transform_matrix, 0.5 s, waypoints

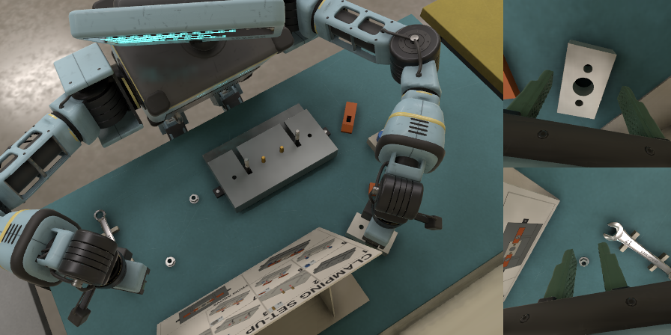R 460 -368 131, 0 0 -100, -67 -74 0, 28. L 614 133 46, 1 0 -100, 48 -88 0, 80. Base. Camera 758 -202 1002, -40 17 -90, 51 86 -6
right matrix: 0.739 -0.674 0.005 0.460 -0.674 -0.739 0.003 -0.368 0.002 -0.005 -1.000 0.131; gripper: 0.028
left matrix: 0.876 0.482 0.008 0.614 0.482 -0.876 0.002 0.133 0.008 0.002 -1.000 0.046; gripper: 0.080
base: 0.000 0.000 0.000

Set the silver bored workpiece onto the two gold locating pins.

left matrix: 0.876 0.482 0.008 0.606 0.482 -0.876 0.002 0.132 0.008 0.002 -1.000 0.019
